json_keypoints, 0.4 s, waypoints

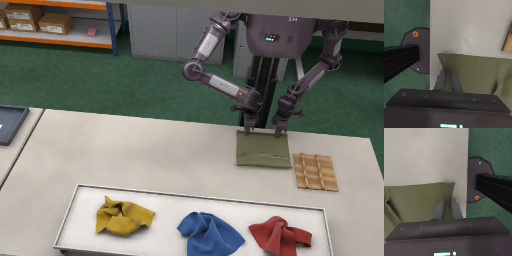R 248 -79 813, -1 0 -100, -100 -1 1, 16. L 248 77 814, 1 0 -100, 100 1 1, 14. Base. Camera 1524 -283 2130, -69 -4 -72, -9 100 3
{"right": {"points": [248.8, -78.8, 933.4, 266.1, -78.5, 813.3, 230.0, -78.9, 813.5]}, "left": {"points": [247.1, 77.4, 933.5, 265.0, 77.3, 813.6, 230.5, 76.9, 813.4]}, "base": [0.0, 0.0, 0.000]}

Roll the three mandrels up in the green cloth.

{"right": {"points": [253.4, -79.0, 932.0, 267.1, -78.8, 812.0, 238.9, -79.1, 812.0]}, "left": {"points": [251.3, 77.3, 932.1, 266.1, 77.1, 812.2, 237.4, 76.8, 812.1]}, "base": [0.1, 0.0, 0.000]}
